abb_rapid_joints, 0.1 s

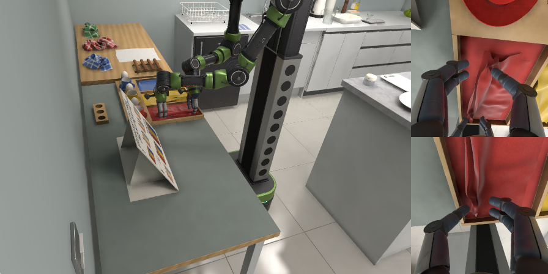R joints -27 -10 102 35 -75 115, 366 -10 844, -1 -2 -100, -3 -100 2, 34, tips 0 -27 146, 12 25 147, -12 25 147. L joints -19 18 69 39 -76 103, 545 -12 842, -1 0 -100, -1 -100 0, 39, tips 0 30 146, 12 -27 147, -12 -26 147. Torso joints 726. Base. Camera 875 1280 1685, -34 -73 -60, -93 37 8
T_ROB_R: MoveAbsJ [-27.1,-9.6,102.1,34.9,-74.7,114.7], vmax, fine, tool0;
T_ROB_R: g_MoveTo 34.5;
T_ROB_R: Set_thumb [0.0,-26.6,145.6];
T_ROB_R: Set_index [11.5,25.1,146.9];
T_ROB_R: Set_middle [-11.5,24.8,146.7];
T_ROB_L: MoveAbsJ [-19.1,18.0,68.8,39.1,-75.7,102.6], vmax, fine, tool0;
T_ROB_L: g_MoveTo 39.2;
T_ROB_L: Set_thumb [0.0,29.7,145.6];
T_ROB_L: Set_index [11.5,-26.8,146.5];
T_ROB_L: Set_middle [-11.5,-26.4,146.9];
Set_torso [725.7];
Set_base [0.0,0.0,0.0];

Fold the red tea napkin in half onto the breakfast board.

T_ROB_R: MoveAbsJ [-25.1,-10.0,106.9,36.2,-79.8,114.4], vmax, fine, tool0;
T_ROB_R: g_MoveTo 44.7;
T_ROB_R: Set_thumb [0.0,-31.9,145.6];
T_ROB_R: Set_index [11.5,30.7,146.9];
T_ROB_R: Set_middle [-11.5,30.5,146.7];
T_ROB_L: MoveAbsJ [-19.7,17.5,74.3,38.3,-79.2,106.3], vmax, fine, tool0;
T_ROB_L: g_MoveTo 45.0;
T_ROB_L: Set_thumb [0.0,31.3,145.6];
T_ROB_L: Set_index [11.5,-30.6,146.5];
T_ROB_L: Set_middle [-11.5,-29.3,146.9];
Set_base [-0.1,0.0,0.0];
